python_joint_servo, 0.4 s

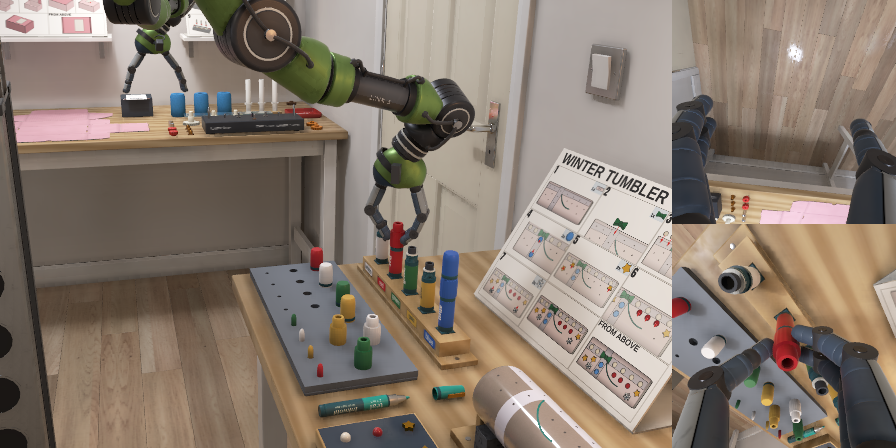R joints -4 26 50 25 -107 41, 542 -142 100, 0 -1 -100, 81 -59 0, 16, tips 0 -17 144, 12 16 146, -12 17 146. L joints 65 31 64 -38 -110 -74, 253 741 238, 0 0 -100, -100 0 0, 126, tips 0 75 145, 12 -74 147, -12 -74 147. Torso joints 841. Base. Camera 22 -1178 519, 34 88 -33, 93 -36 2
right.servo_j([-0.071, 0.451, 0.866, 0.442, -1.862, 0.708])
right.gripper.move(0.016)
right.move_thumb(0.000, -0.017, 0.144)
right.move_index(0.012, 0.016, 0.146)
right.move_middle(-0.012, 0.017, 0.146)
left.servo_j([1.135, 0.549, 1.118, -0.669, -1.923, -1.291])
left.gripper.move(0.126)
left.move_thumb(0.000, 0.075, 0.145)
left.move_index(0.012, -0.074, 0.147)
left.move_middle(-0.012, -0.074, 0.147)
torso.move(0.841)
base.move(0.000, 0.000, 0.000)

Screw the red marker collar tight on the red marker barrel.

right.servo_j([-0.069, 0.448, 0.871, 0.451, -1.856, 0.724])
right.gripper.move(0.001)
right.move_thumb(0.000, -0.007, 0.141)
right.move_index(0.012, 0.008, 0.144)
right.move_middle(-0.012, 0.007, 0.143)
